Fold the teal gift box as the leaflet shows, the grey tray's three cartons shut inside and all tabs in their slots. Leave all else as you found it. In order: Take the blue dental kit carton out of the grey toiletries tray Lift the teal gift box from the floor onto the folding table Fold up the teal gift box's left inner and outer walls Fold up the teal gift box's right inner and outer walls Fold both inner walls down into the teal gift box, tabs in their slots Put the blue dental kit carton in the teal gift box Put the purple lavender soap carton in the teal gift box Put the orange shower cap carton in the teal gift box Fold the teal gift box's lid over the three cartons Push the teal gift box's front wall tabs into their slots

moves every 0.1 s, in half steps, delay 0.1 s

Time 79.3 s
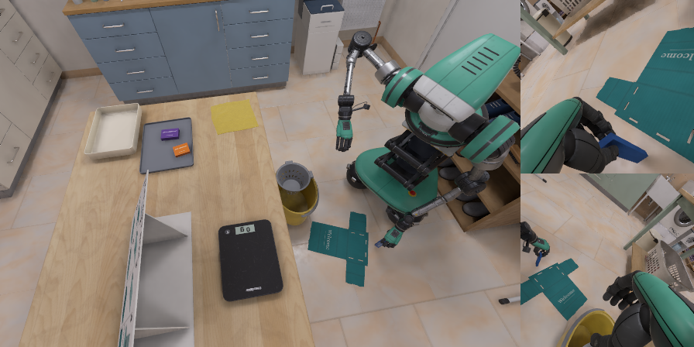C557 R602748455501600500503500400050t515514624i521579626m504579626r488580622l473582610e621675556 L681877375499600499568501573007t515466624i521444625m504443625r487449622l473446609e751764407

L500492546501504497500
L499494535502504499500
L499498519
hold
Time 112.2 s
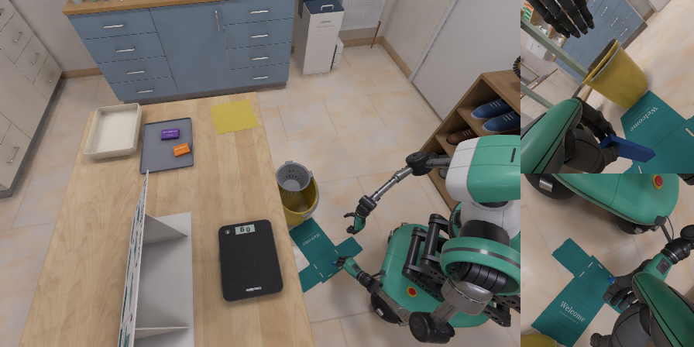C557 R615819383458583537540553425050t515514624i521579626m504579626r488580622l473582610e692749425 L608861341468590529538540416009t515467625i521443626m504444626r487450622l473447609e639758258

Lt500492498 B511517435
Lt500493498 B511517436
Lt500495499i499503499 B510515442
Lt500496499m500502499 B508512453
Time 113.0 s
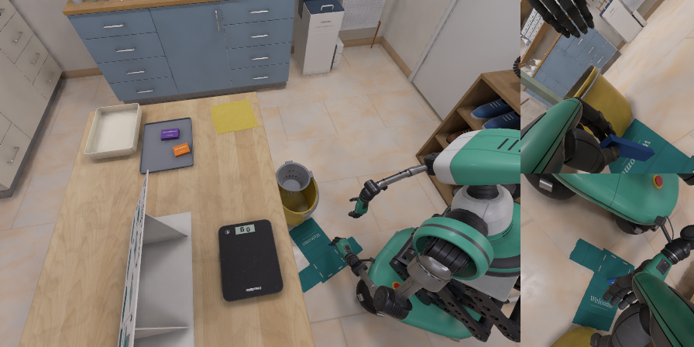C557 R624819402468583545521553418050t515514624i521579626m504579626r488580622l473582610e709749424 L607861362476590535517540410009t515468625i521444625m504444626r487450622l473447609e618758275

Lt501492498i500503499m500502499
Lt501489497i499504499
Lt501486496i499507498m500504499
Lm500505498
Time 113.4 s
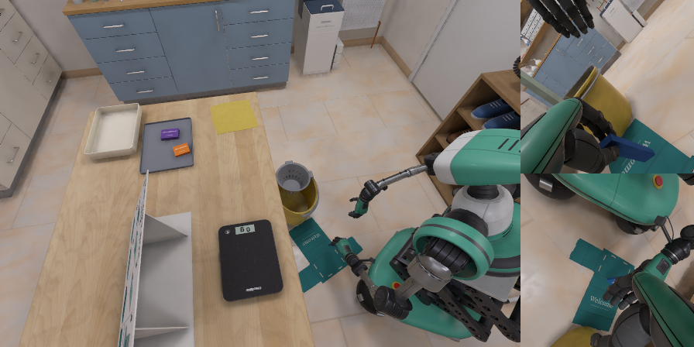C557 R624819402468583545521553418050t515514624i521579626m504579626r488580622l473582610e709749424 L607861362476590536517540410008t515466624i521443626m504443626r487450622l473447609e618758275

Lr500501500l500501500
Lt500489497
Lt500491497i500506498m501504498
L500500500500498500500t500492498
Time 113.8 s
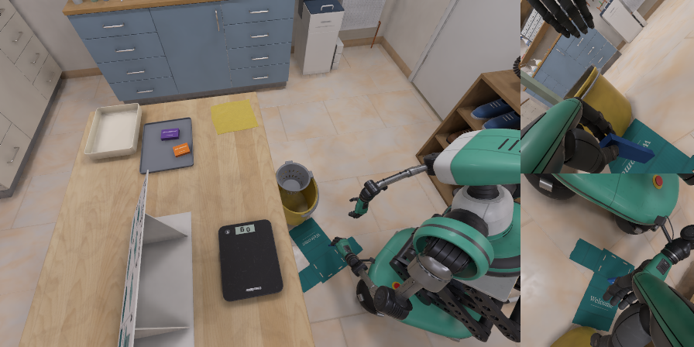C557 R624819402468583545521553418050t515514624i521579626m504579626r488580622l473582610e709749424 L607861362475590536517540410008t515466624i521443626m503444626r487450622l473448609e618758275

L502500495498490496500t500492498i500505499m501503499
L503500489496482493500t500493498m500503499
L503498485496474489500i500504499
L504500482495468487500t500494498m500503499
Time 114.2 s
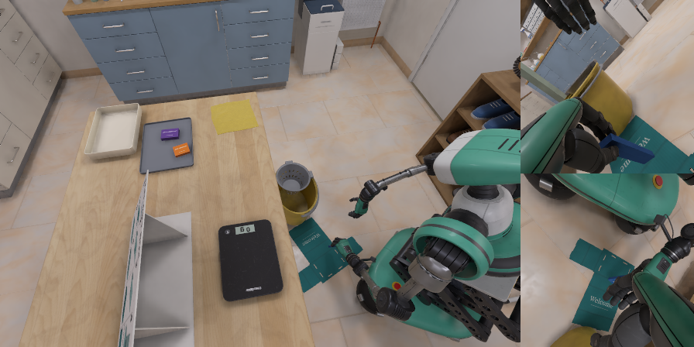C557 R624819402468583545521553418050t515514624i521579626m504579626r488580622l473582610e709749424 L607861360476592532526538411008t515467625i521444626m504443626r487450622l473448609e622759272

L505502479493466488500t500495499i499503499
L503502480493466488500t500496499m500502499
L503500480495466487500
L503500480493466488500i500502499
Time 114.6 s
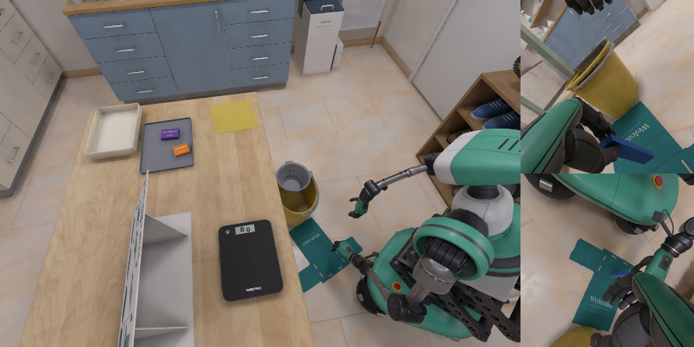C557 R624819402468583545521553418050t515514624i521579626m504579626r488580622l473582610e709749424 L608862355479596521554529421009t515468625i520444626m504444626r488450622l473448609e633759269

L503500480493466488500t500496499
L502500478493464488500
L502502478494464489500t500495499
L501502481496466489500t501493498i500503499
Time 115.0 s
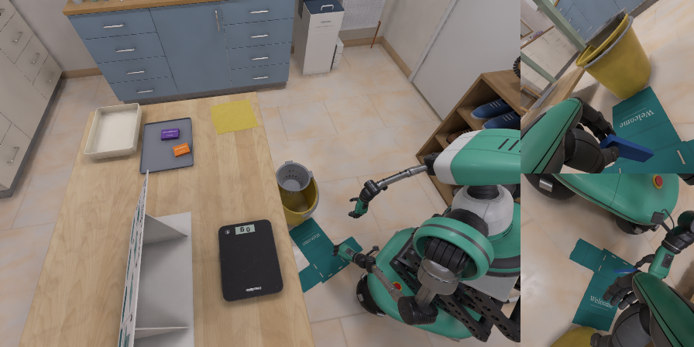C557 R624819402468583545521553418050t515514624i521579626m504579626r488580622l473582610e709749424 L608862351484598512573520435009t515468625i521444626m504444626r488450622l473448609e642760269

L501502481495466487500
L501502481495466487500
L502502483496464489500t500493498i500504499
L502500483499464489500t500492498m500503499
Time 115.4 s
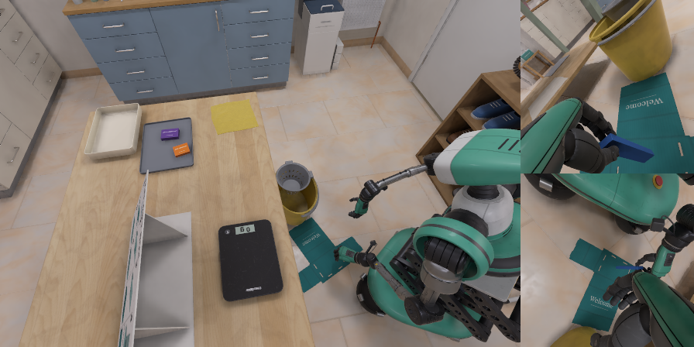C557 R624819402468583545521553418050t515514624i521579626m504579626r488580622l473582610e709749424 L608863347491599506589511455008t515467624i521443626m504443626r488450622l473448609e648760271

L500500484499466489500
L499502482498466488500
L500502484498464488500t500493498e506504511
L501500486499464489500t500494499e493504508
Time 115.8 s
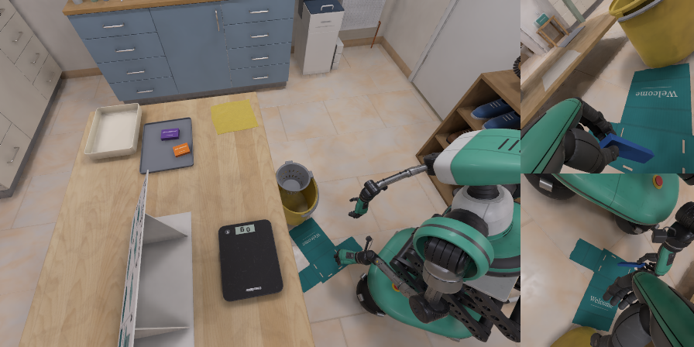C557 R624819402468583545521553418050t515514624i521579626m504579626r488580622l473582610e709749424 L609863343499600504598502479008t515466624i521443626m504443626r488450622l473448609e652761273

L498500485499466489500m500502499e487504505
L500500484498466488500t500495499e489504506
L500502484498464488500t500495499i500503499e496506509
L500502484499464489500t500496499e496504509
